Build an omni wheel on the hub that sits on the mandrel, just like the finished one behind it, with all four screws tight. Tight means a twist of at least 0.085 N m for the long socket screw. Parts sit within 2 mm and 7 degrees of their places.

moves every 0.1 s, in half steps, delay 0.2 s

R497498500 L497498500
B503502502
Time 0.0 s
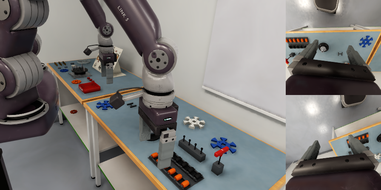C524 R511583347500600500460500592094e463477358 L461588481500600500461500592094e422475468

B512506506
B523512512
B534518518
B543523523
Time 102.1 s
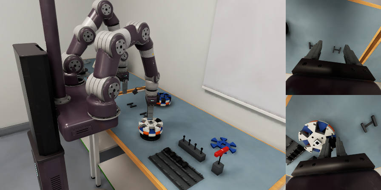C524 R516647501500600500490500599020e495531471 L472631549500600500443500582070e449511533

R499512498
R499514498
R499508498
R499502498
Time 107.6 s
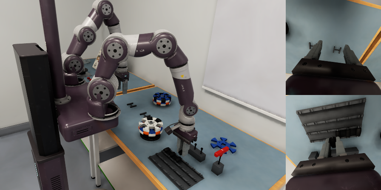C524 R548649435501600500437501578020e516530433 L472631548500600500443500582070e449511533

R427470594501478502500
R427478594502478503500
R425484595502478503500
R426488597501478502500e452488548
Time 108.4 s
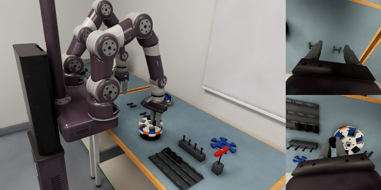C524 R519640475502600499416502554020e494521455 L472631548500600500443500582070e448511532

R442516579504482502500e474520547 Le501500502
R456526555504488502500
R473528529501492502500
R488522511
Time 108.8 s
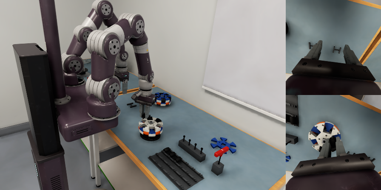C524 R506643491501600499409501542020e489524465 L472631549500600500443500582070e449511533

R497512502
R499504498
hold
hold
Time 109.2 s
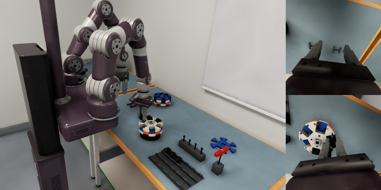C524 R505646493500600500409500541020e489526467 L472631549500600500443500582070e448511533

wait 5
R499502498
R499506498
R499508498
R497508499
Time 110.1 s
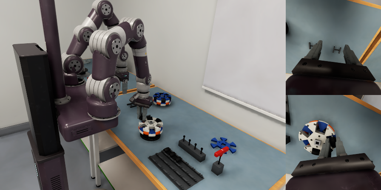C524 R505647493500600499409500541020e489527468 L472631549500600500443500582070e448511533

R497510499
R499512498
R499508498
hold
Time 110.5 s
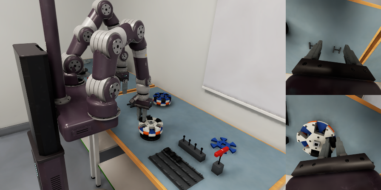C524 R505650493500600499409500541020e490529469 L472631549500600500443500582070e448511533

R498500497
hold
R499500498
R499506498
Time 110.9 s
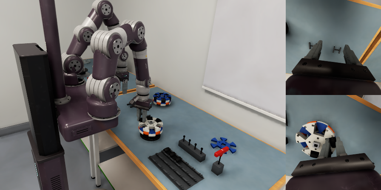C524 R505650493500600500409500541020e490529469 L472631549500600500443500582070e448511533

R499510498
R500508500
R500502500502502499510
R499500498502502499503
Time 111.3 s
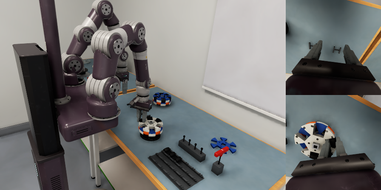C524 R505652493500600499409500541020e491531470 L472631549500600500443500582070e448511533

R498498497500500500500
hold
R499494498
R499474498
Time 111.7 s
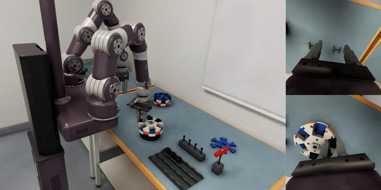C524 R505652493500600500409500541023e491530470 L472631549500600500443500582070e448511533

R502454496500500500507
R513458479500506500500
R529472458500512500500
R549488433500516500500
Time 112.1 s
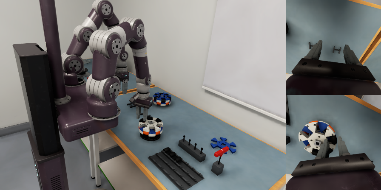C524 R507645490500600500410500544030e489525466 L472631549500600500443500582070e448511533

R563496413500522500500
R569500403498526501500
R568500401497526499500
R568500401499526498500
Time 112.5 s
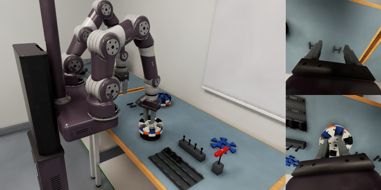C524 R519644475499600501417499556030e497523455 L472631549500600500443500582070e449511533

R570502400499524498500
R570506400497524499500
R569514403496526498500
R568526406496526498500
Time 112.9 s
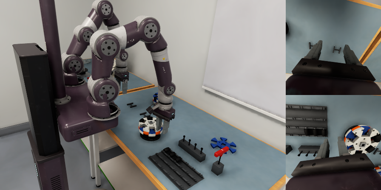C524 R534644454499600502428498570030e506524443 L472631548500600500443500582070e448511533

R563538413497522499500
R546550435497516499500
R527554459496510498500
R511542480
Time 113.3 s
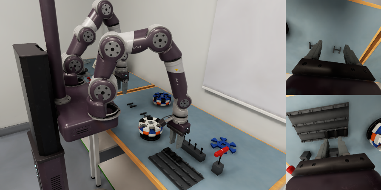C524 R547652437499600501440498580030e517532434 L472631548500600500443500582070e448511533

R501526493498502497500
R497512499
hold
hold
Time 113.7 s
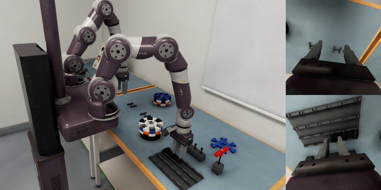C524 R548659435500600500442500581030e521538433 L472631548500600500443500582070e448511533

R499516498
R497534499
R497536499
R498528501
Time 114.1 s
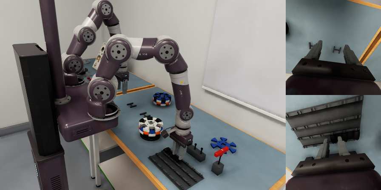C524 R548663435500600500442500581030e522541433 L472631548500600500443500582070e448511533

R498514501
hold
hold
R497498499500500500470
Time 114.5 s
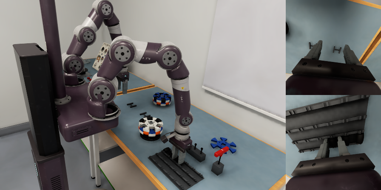C524 R548667435500600500442500582030e524544433 L472631548500600500443500582070e448511533

hold
hold
hold
hold
hold
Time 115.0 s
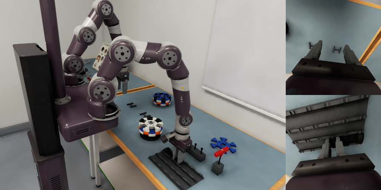C524 R548667435500600500442500581019e524544433 L472631548500600500443500582070e448511533

R499478498
R498458501
R494444506500496500500
R485440513501486502500
R468438529501468502500
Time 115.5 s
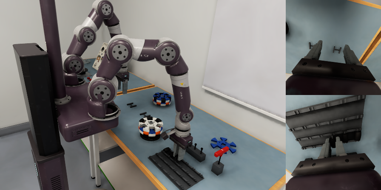C524 R548660435501600500441501581019e521538433 L472631548500600500443500582070e448511533

R452438548500450500500
R437446563500436500500
R429458573501426502500
R426470577501420502500
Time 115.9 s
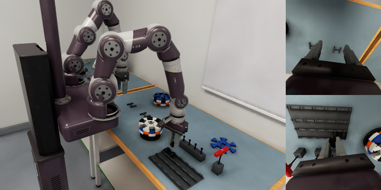C524 R539647444501600499418501557019e510526439 L472631548500600500443500582070e448511533

R425476578501420502500
R423482579502420503500
R423486579502418503500
R423490579502418503500e452494537
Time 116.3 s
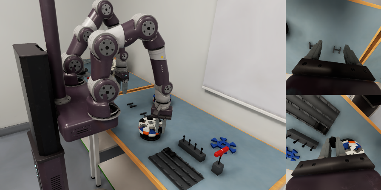C524 R524642461501600499400501503019e499521448 L472631548500600500443500582070e449511533

R425496575502422503500
R441510559502438503500
R459522542501456502500
R478526522503476501500
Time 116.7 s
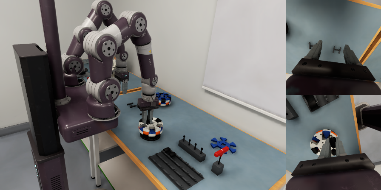C524 R509642476501600499413500451019e490520456 L472631549500600500443500582070e448511532

R491522508503490501500
R496512500
R496504498
hold
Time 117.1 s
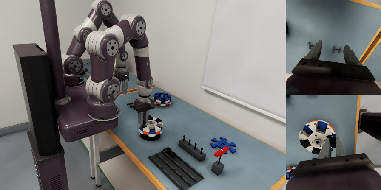C524 R506646479500600500419500442019e491524460 L472631549500600500443500582070e448511532

hold
hold
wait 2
R499498498
hold
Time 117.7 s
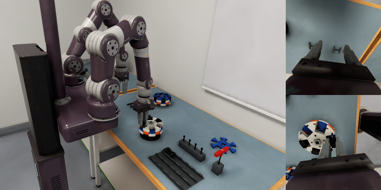C524 R506646479500600500419500442019e491524460 L472631548500600500443500582070e448511532

hold
R501502497
R501506497
R501508497
R499508498
R499510498
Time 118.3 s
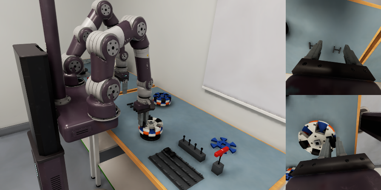C524 R507648479500600500419500442019e491525461 L472631549500600500443500582070e448511532

R499514498
R499510498
hold
hold
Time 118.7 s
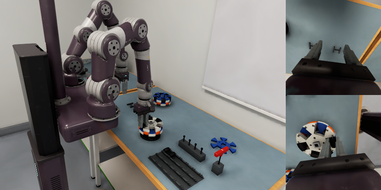C524 R507650479500600500419500442019e493527462 L472631549500600500443500582070e448511532

hold
hold
R497506499
R499512498
R499508498
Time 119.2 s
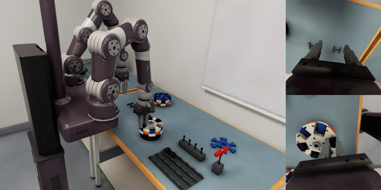C524 R507650479500600500419500442019e493527462 L472631548500600500443500582070e448511532

R499502498500500500510
R497498499500500500504
R499494498
R500474500
